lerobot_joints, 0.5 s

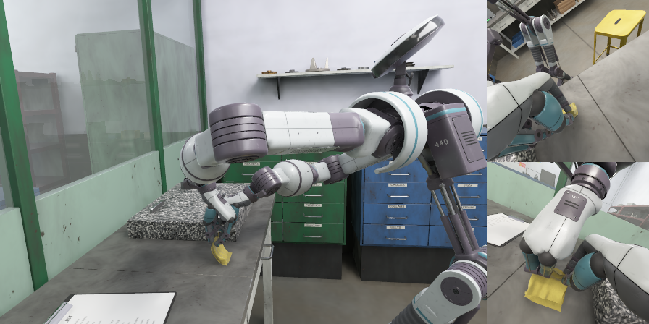R joints 85 -12 -90 94 21 -62 70, 467 520 920, 3 33 -94, 69 67 26, 0, tips 22 49 153, 26 69 155, 9 56 78. L joints 48 97 -43 114 106 -82 -119, 419 566 925, 17 22 -96, 69 67 28, 0, tips 22 -48 151, 25 -69 153, 9 -56 78. Torso joints 473. Camera -532 1104 1401, 80 -56 -19, -58 -81 -4
{"right_j1.pos": 85.4, "right_j2.pos": -11.5, "right_j3.pos": -90.2, "right_j4.pos": 93.8, "right_j5.pos": 20.8, "right_j6.pos": -62.0, "right_j7.pos": 70.3, "right_grip.pos": 0, "right_thumb_x.pos": 22.0, "right_thumb_y.pos": 48.8, "right_thumb_z.pos": 153.4, "right_index_x.pos": 25.7, "right_index_y.pos": 69.0, "right_index_z.pos": 155.4, "right_middle_x.pos": 9.0, "right_middle_y.pos": 56.1, "right_middle_z.pos": 78.3, "left_j1.pos": 47.7, "left_j2.pos": 97.0, "left_j3.pos": -42.7, "left_j4.pos": 113.9, "left_j5.pos": 106.5, "left_j6.pos": -81.8, "left_j7.pos": -119.3, "left_grip.pos": 0, "left_thumb_x.pos": 21.8, "left_thumb_y.pos": -48.4, "left_thumb_z.pos": 151.0, "left_index_x.pos": 25.0, "left_index_y.pos": -69.3, "left_index_z.pos": 152.7, "left_middle_x.pos": 8.9, "left_middle_y.pos": -55.7, "left_middle_z.pos": 78.4, "t1.pos": 472.5}

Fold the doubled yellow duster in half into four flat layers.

{"right_j1.pos": 92.0, "right_j2.pos": -10.9, "right_j3.pos": -87.5, "right_j4.pos": 101.0, "right_j5.pos": 38.8, "right_j6.pos": -74.1, "right_j7.pos": 70.8, "right_grip.pos": 0, "right_thumb_x.pos": 23.0, "right_thumb_y.pos": 62.2, "right_thumb_z.pos": 148.8, "right_index_x.pos": 27.3, "right_index_y.pos": 55.6, "right_index_z.pos": 150.6, "right_middle_x.pos": 9.0, "right_middle_y.pos": 56.1, "right_middle_z.pos": 78.2, "left_j1.pos": 48.8, "left_j2.pos": 99.2, "left_j3.pos": -41.9, "left_j4.pos": 116.9, "left_j5.pos": 119.6, "left_j6.pos": -89.1, "left_j7.pos": -118.6, "left_grip.pos": 0, "left_thumb_x.pos": 22.2, "left_thumb_y.pos": -52.7, "left_thumb_z.pos": 149.7, "left_index_x.pos": 25.8, "left_index_y.pos": -64.1, "left_index_z.pos": 150.9, "left_middle_x.pos": 8.9, "left_middle_y.pos": -55.7, "left_middle_z.pos": 78.4, "t1.pos": 472.2}
